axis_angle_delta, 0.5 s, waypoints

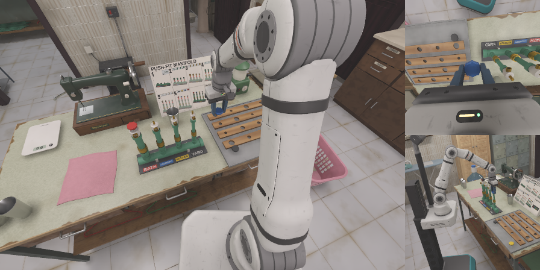R 542 89 286, 0 -1 -100, -36 93 -1, 37. Camera -1 151 805, 62 1 -78, 1 -100 0

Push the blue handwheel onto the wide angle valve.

position: -4.0 18.1 5.1; rotation: 0.91 0.39 0.13 0.3; gripper: 2.7
